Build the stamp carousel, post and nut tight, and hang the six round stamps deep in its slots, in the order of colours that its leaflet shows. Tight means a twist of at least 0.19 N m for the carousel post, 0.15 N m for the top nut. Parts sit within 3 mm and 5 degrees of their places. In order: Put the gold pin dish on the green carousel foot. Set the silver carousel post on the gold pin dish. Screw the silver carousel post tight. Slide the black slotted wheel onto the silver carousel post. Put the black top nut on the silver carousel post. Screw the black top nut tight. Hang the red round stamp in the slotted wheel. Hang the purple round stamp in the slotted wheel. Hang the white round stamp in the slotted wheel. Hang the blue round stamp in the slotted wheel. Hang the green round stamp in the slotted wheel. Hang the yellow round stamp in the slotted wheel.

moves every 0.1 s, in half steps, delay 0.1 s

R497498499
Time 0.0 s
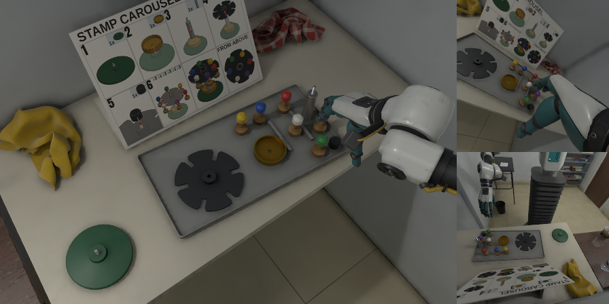C558 R558669366500600500456500590096t515488623i521606624m504606625r487607622l472604602e620611282

Rm500498500
Ri498500500m500481499r500489501l500498501
Ri496500500m500456485r500458494l502476507
Ri495500500m502446462r502437467l506446496
Rm502460457r503451448l507440468
Ri498500500m502483470l505463455
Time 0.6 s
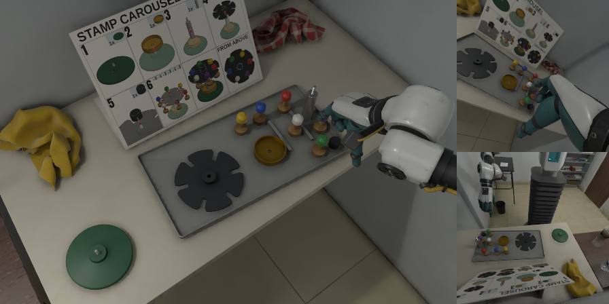C558 R558669366500600500456500590076t515488623i517605624m505552598r489549601l476561605e620611282

Rl501490466
Rm500499494l500500486
Rm500500495r500500495l500501494
B500501505
B499503519
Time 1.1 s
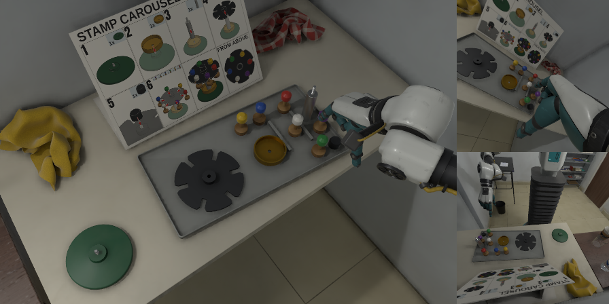C558 R558669366500600500456500590072t515488623i515605624m506543575r490540568l479539561e620611282

B497506536
B496509550
B496511560
B496511563
B496510561
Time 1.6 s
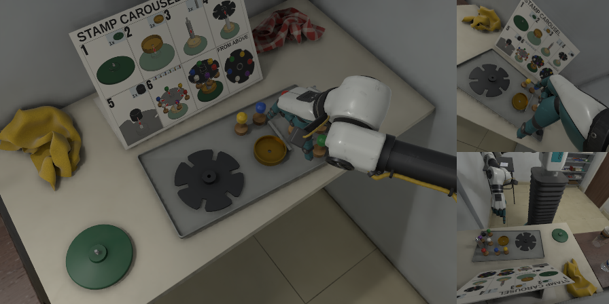C558 R534669368500600500443500582072t515488623i515606624m506543574r490540566l479539560e608611294

B497509553
B498507540
B498504523
hold
hold
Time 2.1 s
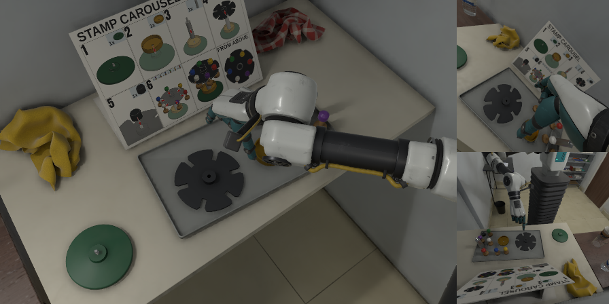C558 R504669367500600500430500571072t515488623i515606624m506543574r490540566l479539560e590611307

hold
hold
hold
R499498506499508503500
R504500517496516505500t500505502i500495502r500500499l500500499
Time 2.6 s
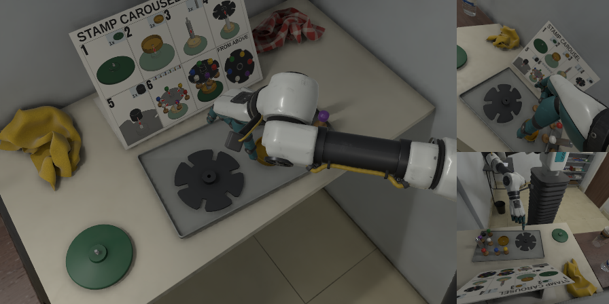C558 R505669367500600500430500572072t515488623i515606624m506543574r490540566l479539560e590611307

R510502529494524509500t500501500i500499500r500501500
R512504535492528513500t500508502i500493502m500500499r500500499
R517506537493532512500t500499500i500502500m500500501r500500501
R521508531493534512500m500500501l501500501
R526516528495534513500
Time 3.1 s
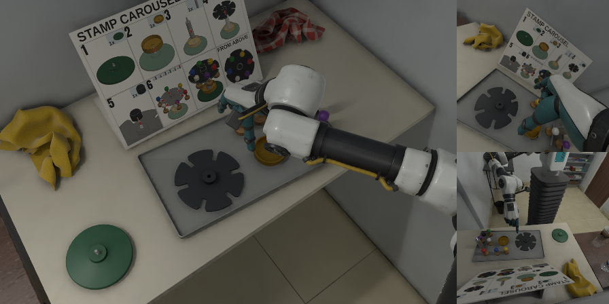C558 R508671374490599495449499586066t515492624i515602625m506543574r490540566l478539559e589620305

R532528522495532513500
R539548512495532513500r500500499
R547566502495532513500
R553582493497532514500
R558590490497530514500
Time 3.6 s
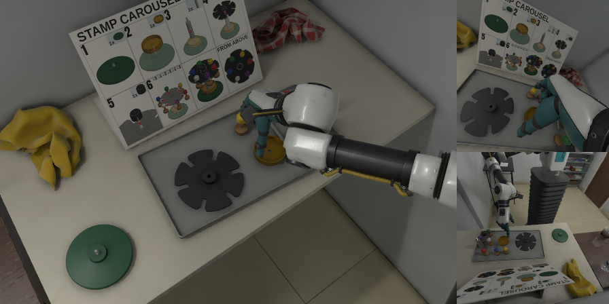C558 R518682378477597495475499597069t515489623i515602625m506543575r490540566l479539560e592615304

R558592485497528514500
R552584484498526511500
R539564486498520508500
R525542490499514506500
R514520495499508503500
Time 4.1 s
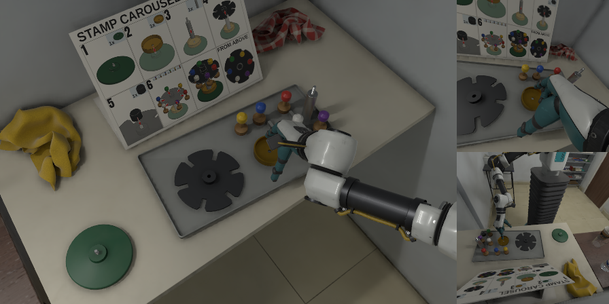C558 R530703376467594499496500600069t515489623i515602625m506543575r490540566l479539560e595630292

hold
hold
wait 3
R498494497
R495494496
hold
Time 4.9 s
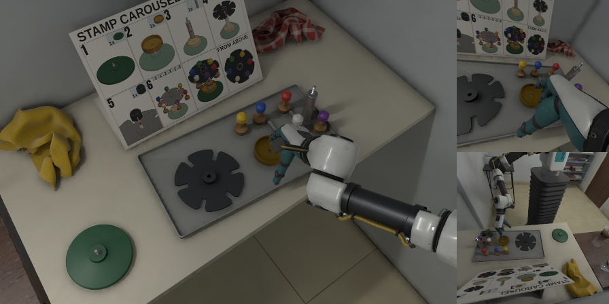C558 R531704375466594499498500600069t515489623i515602625m506543575r490540566l479539560e595632290

R499496498
hold
hold
R498494526
R496492551
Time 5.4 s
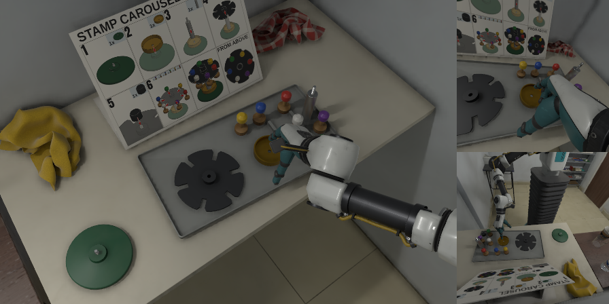C558 R531704375466594499498500600069t515489623i515602625m506543575r490540566l479539560e595632290

R494492559
R498496550
R498496533
R498496516
hold
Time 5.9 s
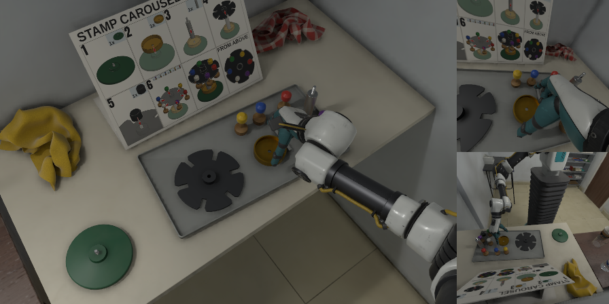C558 R530703387466594499498500600069t515489623i515602625m506543575r490540566l479539560e586640293

hold
hold
R498514497
R499530496
R499540496
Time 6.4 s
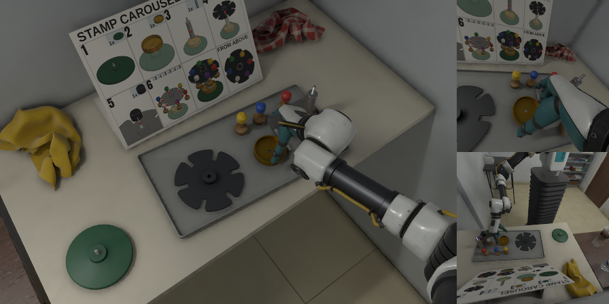C558 R531703388466594499498500600069t515489623i515602625m506543575r490540566l479539560e585642293

R499540496
R499532498
R499520498
R499508498
hold
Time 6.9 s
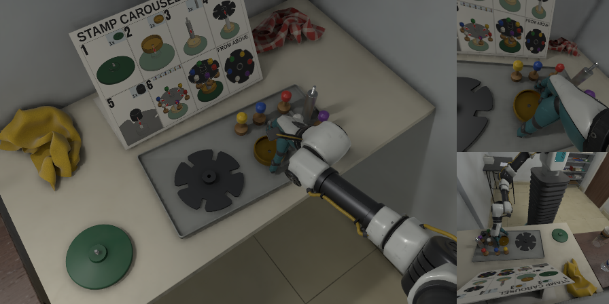C558 R531713388466594499498500600069t515489623i515602625m506543575r490540566l479539560e580649291

hold
hold
R499498498t500515501i500488501
hold
R496498498t500512500i500489500
R496498498t500503500i500503499
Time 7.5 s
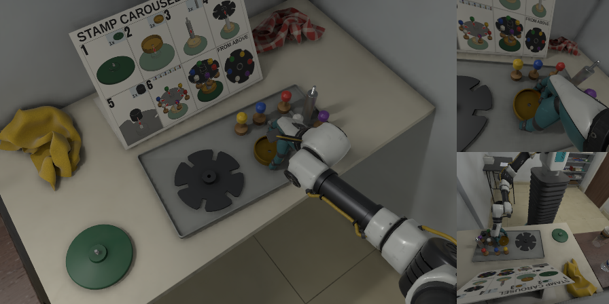C558 R531714387466594499498500600051t515501625i515592626m506543575r490540566l479539560e579649291

Rt500504501i500496501m500500499l500500499
Rt500511501i500488501m500500497r500500497l500500497
Rt500515501i500482501
Rm500500497r500500497l501500497
Rt501516500i501483500m500500497r500500497l501500497
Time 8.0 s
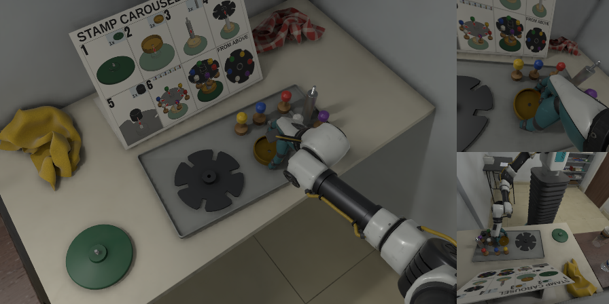C558 R531714387466594499498500600050t515503625i515591626m506543572r490540564l479539557e579650291

Rm500500497r500500497
Rt500517500m500500497r500500497l500500498
Rm500500497r500500497l500500498
hold
Rm500500497r499501498l500501498
hold
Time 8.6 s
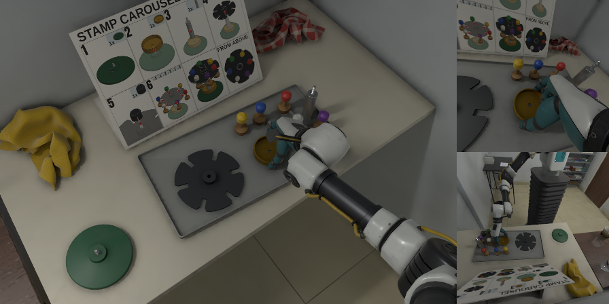C558 R531714387466594499498500600050t515503625i515591626m506544566r490540558l479540553e579650291

Rm500500497
R499490498m500501498r500501499l500501499
R499478498
R499468498
R497464499r500502499l500501499
R497468499
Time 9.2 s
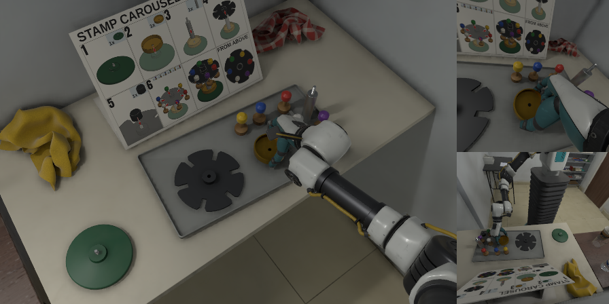C558 R531712387466594499498500600050t515503625i515591626m506544563r490541557l478541551e581647291

R499480498
hold
hold
hold
R476494482500490500500
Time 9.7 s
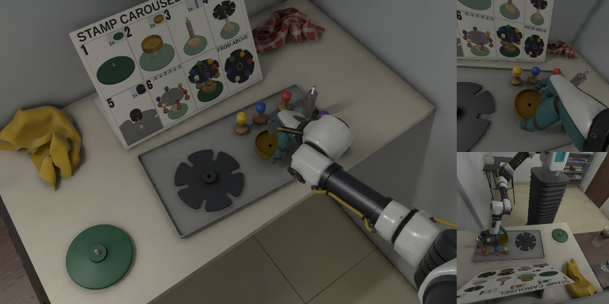C558 R531708388466594499498500600050t515503625i515591626m506544563r490543556l478542551e583644292

R453492466500482500500
R428488450500474500500
R412488441500468500500
R403488438500464500500
R400492437500464500500
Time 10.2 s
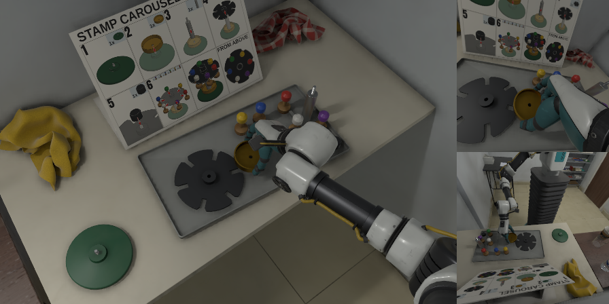C558 R516706377467594493479500598050t515503625i515591626m506544563r490543556l478542551e582647290

R399494436500464500500
R400494435500464500500
R400488435500464500500
R403484435498464501500
R403486435498464501500
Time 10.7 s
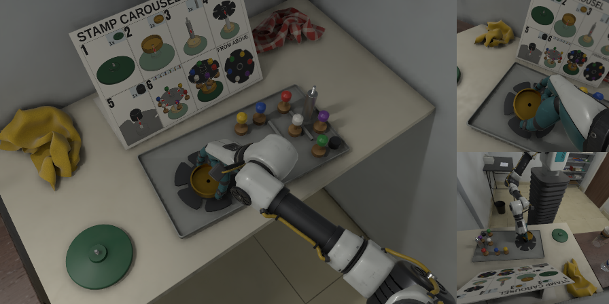C558 R491705361471594483450500587050t515503625i515591626m506544563r490543556l478542551e569659285

R405490434500464500500
R401492436500464500500
R400492437500464500500
R399490436500464500500
R401488432500464500500
